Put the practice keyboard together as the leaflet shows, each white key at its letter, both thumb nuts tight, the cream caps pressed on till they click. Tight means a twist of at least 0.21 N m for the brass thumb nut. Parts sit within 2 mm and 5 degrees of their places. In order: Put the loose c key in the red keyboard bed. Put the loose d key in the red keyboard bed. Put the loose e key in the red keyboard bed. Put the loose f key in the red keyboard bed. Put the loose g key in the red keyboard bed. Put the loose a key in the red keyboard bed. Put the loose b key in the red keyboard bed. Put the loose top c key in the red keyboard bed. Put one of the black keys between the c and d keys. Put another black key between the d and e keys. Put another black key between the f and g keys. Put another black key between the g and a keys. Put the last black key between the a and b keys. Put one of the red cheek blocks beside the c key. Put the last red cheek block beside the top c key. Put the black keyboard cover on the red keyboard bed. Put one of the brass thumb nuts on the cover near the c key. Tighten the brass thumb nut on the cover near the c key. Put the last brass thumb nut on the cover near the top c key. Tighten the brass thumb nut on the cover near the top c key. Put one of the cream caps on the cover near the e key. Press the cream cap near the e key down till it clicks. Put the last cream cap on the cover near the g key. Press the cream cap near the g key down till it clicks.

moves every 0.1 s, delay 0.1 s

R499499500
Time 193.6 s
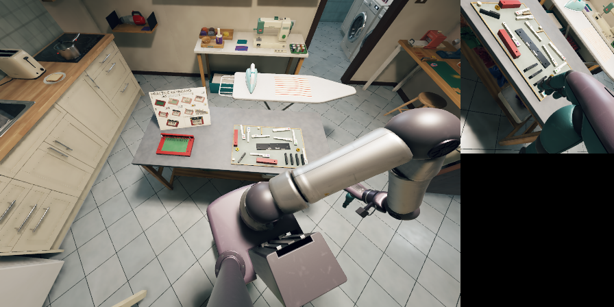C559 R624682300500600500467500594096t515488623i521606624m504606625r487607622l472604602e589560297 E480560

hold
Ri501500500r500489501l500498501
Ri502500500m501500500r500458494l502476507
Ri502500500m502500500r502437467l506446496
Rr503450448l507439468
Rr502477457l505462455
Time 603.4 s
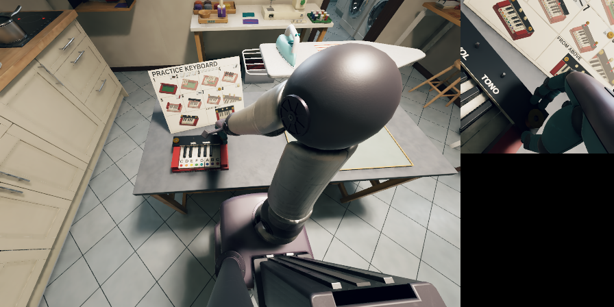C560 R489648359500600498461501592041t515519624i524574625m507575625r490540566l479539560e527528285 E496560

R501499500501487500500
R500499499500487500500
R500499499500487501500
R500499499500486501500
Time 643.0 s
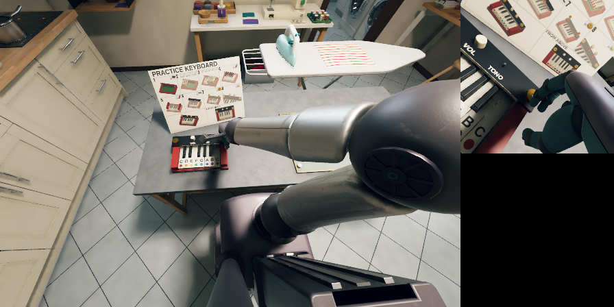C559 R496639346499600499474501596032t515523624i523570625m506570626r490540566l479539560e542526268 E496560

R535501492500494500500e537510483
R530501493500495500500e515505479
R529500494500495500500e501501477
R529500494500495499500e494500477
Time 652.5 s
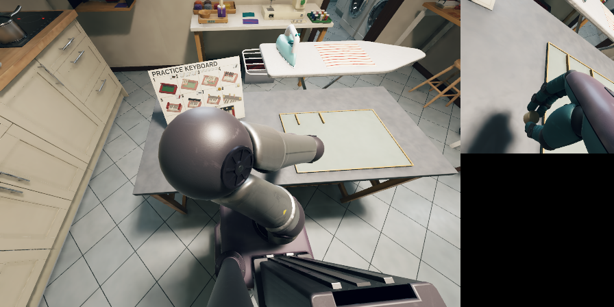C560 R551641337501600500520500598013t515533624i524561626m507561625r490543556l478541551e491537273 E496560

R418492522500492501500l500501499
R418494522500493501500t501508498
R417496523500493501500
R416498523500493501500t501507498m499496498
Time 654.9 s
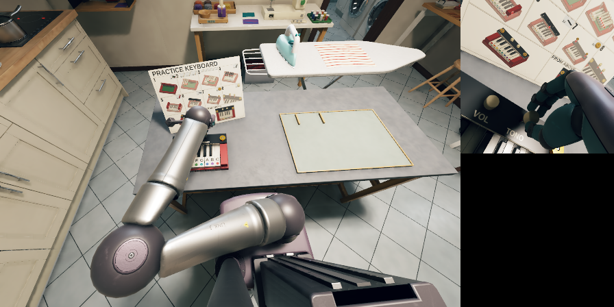C559 R469639361500600499495501600013t515533624i524561626m506560625r490542557l478542552e458574248 E496560

Rt500505499m500497499r500500501
R501502500t500505499i500497499m500498499l501499501
R501507501t500504498i499498499r500499502l501499502
R501512501r500499502
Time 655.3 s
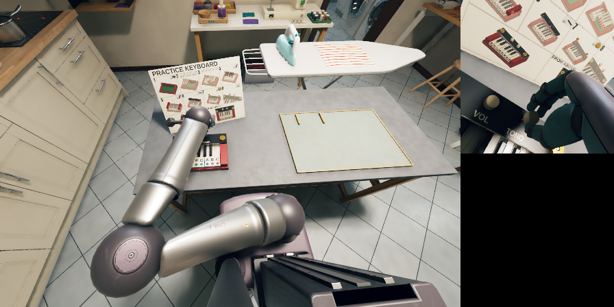C559 R469640361500600499495501600013t515532624i524561625m506560625r490542558l478541552e458574248 E496560

R501514501t500504499r500499502l500500502
R501512500t501506499
R501510500t501510498i499495499m500496499r500500499l501500500
R501508500r500501498l500501498
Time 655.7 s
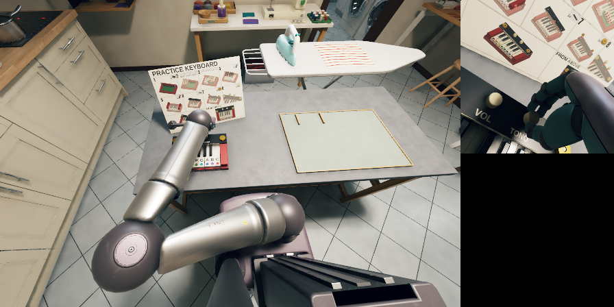C559 R469643361500600499495501600013t515532624i524561625m506560625r490541560l478541554e458574249 E496560

R501507500t501508498
R500506499t500506498i499496498r500501498
R501504499t500505499i500497499m500497499
Rt500504499m500498499r499500500
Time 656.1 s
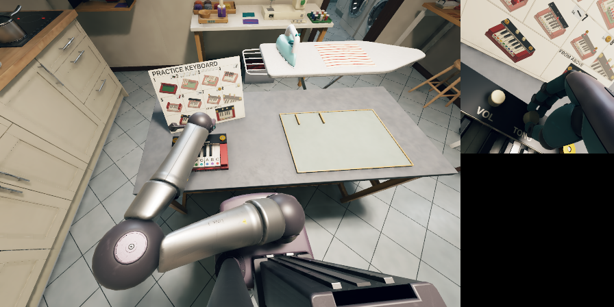C559 R469646361500600499495501600013t515532624i524561625m506560625r490543557l478542552e457575250 E496560

Rt500505499r500499501l501499501
Ri499498499r500499502l501499502
hold
Rt500504499r500500501
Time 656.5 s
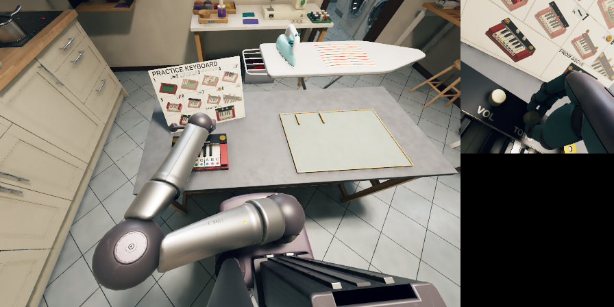C559 R469646361500600499495501600013t515532625i524561625m506560625r490542559l479541553e457575250 E496560

Rt500502500i500499500m500499500
Rt500499500i501500500m500501500r500500499l500500499
Rt500497500i500502500m500503500
Rt500496500i500505500m500505500
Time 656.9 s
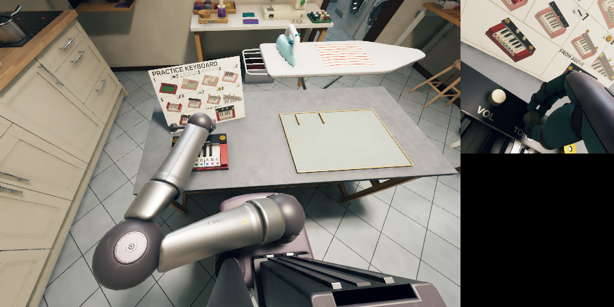C559 R469646361500600499495501600015t515531625i524561625m506561625r490542559l478541553e457575250 E496560

Rt500493500i500509500m500508500r500500502l500500502
Ri500507500r500499504
Rt500497500i500503500r500499504l501498503
Rr500499505l501498503
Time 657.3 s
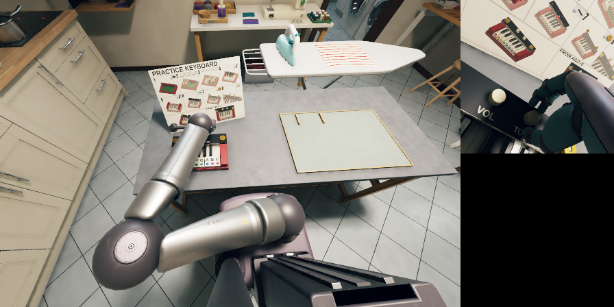C559 R469646361500600499495501600030t515524625i524569625m506569625r490541561l478540555e457575250 E496560

Rr500499503l501499503
Rr500500502
Rr500500502l500500502
hold
R501494500e499502498
R501487500e500501496
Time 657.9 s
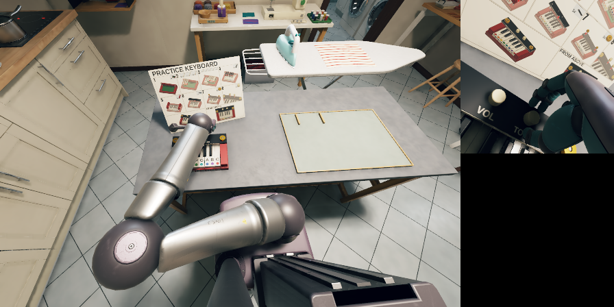C559 R469646361500600499495501600030t515524625i524569625m506569625r490540566l479539559e457575250 E496560

R502484496
R504487491
R507491486
R508495484
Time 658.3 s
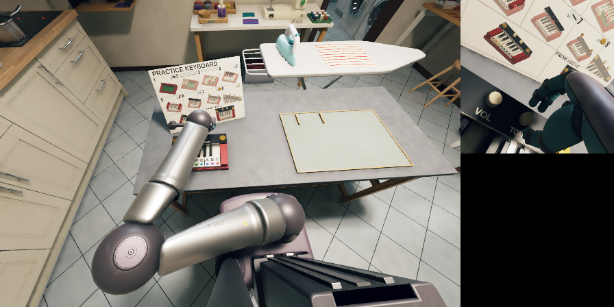C559 R470642360500600499495501600030t515524625i524569625m506569625r490540566l479539559e458574248 E496560

R507498487
R504499492
hold
hold
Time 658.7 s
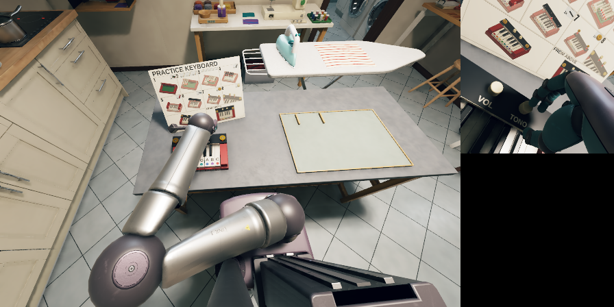C559 R472641356500600499495501600030t515524625i524569625m506569625r490540566l479539559e460573244 E496560

hold
R502504499
R502507499
R502509499
R501508500
